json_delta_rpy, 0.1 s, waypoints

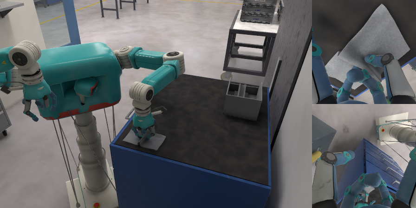R 438 -159 187, 0 -1 -100, -57 82 -1, 52, tips 0 -31 123, 97 0 107, 0 34 123, 17 0 79. L 509 178 12, 0 2 -100, 73 68 1, 15, tips 0 11 121, 100 0 105, 0 -17 121, 18 0 80. Camera 1213 -86 673, -76 34 -55, 41 91 0

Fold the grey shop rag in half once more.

{"right": {"position": {"x": 0.5, "y": 1.0, "z": -0.5}, "index": {"index_x": 0.6, "index_y": 0.0, "index_z": -0.9}, "middle": {"middle_x": 0.0, "middle_y": 0.3, "middle_z": 0.1}, "ring": {"ring_x": 0.0, "ring_y": 0.0, "ring_z": 0.4}}, "left": {"position": {"x": -0.5, "y": 0.0, "z": -3.1}, "rotation": {"roll": 0.0, "pitch": 0.2, "yaw": 0.9}, "grip": 0.00, "thumb": {"thumb_x": 0.0, "thumb_y": -13.3, "thumb_z": -5.8}, "index": {"index_x": -0.1, "index_y": 0.0, "index_z": 0.1}, "middle": {"middle_x": 0.0, "middle_y": 8.5, "middle_z": -3.4}, "ring": {"ring_x": 0.3, "ring_y": 0.0, "ring_z": 0.5}}}
